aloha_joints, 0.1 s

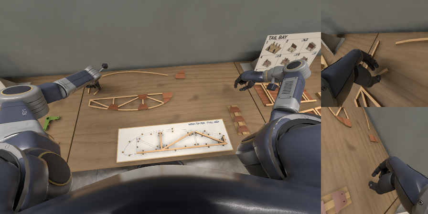R joints 70 50 -40 57 66 -89 -74, 466 -507 147, 0 0 -100, 77 64 0, 6, tips 15 32 124, 16 62 126, 6 44 75, -10 40 66, -21 39 60. L joints 34 70 -114 45 48 -52 93, 637 384 43, 0 1 -100, -61 -79 -1, 20, tips 15 -29 125, 23 -64 126, 7 -64 126, -10 -40 66, -21 -39 59. Torso joints 736. Base. Head -6 63. Camera 97 -7 717, 45 -4 -89, -10 -100 0
[0.594, 1.229, -1.989, 0.778, 0.829, -0.912, 1.616, 0.21, 0.015, -0.029, 0.125, 0.023, -0.064, 0.126, 0.007, -0.064, 0.126, -0.010, -0.040, 0.066, -0.021, -0.039, 0.059, 1.223, 0.881, -0.704, 0.997, 1.154, -1.550, -1.296, 0.06, 0.015, 0.032, 0.124, 0.016, 0.062, 0.126, 0.006, 0.044, 0.075, -0.010, 0.040, 0.066, -0.021, 0.039, 0.060, 0.736, 0.000, 0.000, 0.000, -0.099, 1.099]

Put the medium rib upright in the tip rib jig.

[0.581, 1.207, -1.986, 0.742, 0.823, -0.892, 1.612, 0.22, 0.015, -0.028, 0.125, 0.023, -0.065, 0.126, 0.007, -0.064, 0.126, -0.010, -0.040, 0.065, -0.021, -0.039, 0.059, 1.223, 0.881, -0.704, 0.997, 1.154, -1.550, -1.296, 0.06, 0.015, 0.032, 0.124, 0.015, 0.062, 0.126, 0.006, 0.044, 0.075, -0.010, 0.040, 0.065, -0.021, 0.039, 0.059, 0.736, 0.000, 0.000, 0.000, -0.099, 1.099]
